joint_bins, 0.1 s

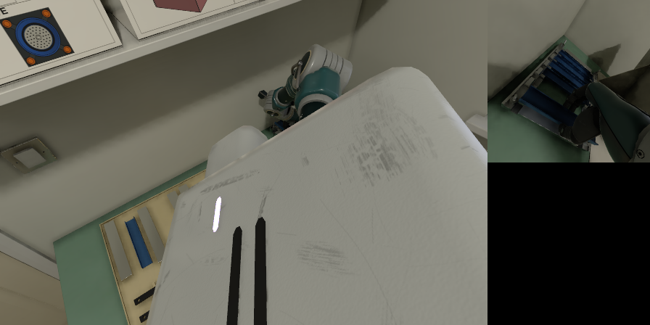R joints 50 108 -115 68 -95 48 -63, -4 -785 921, 0 0 -100, -80 -60 0, 29, tips 14 24 124, 23 68 125, 6 68 126, -10 43 56, -22 41 51. Torso joints 797. Base. Camera 107 2 1649, 8 -65 -76, -100 -5 -7

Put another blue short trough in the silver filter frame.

133 123 112 112 147 120 111 39 128 128 128 128 128 128 128 128 128 128 128 128 128 128 128 128 128 128 128
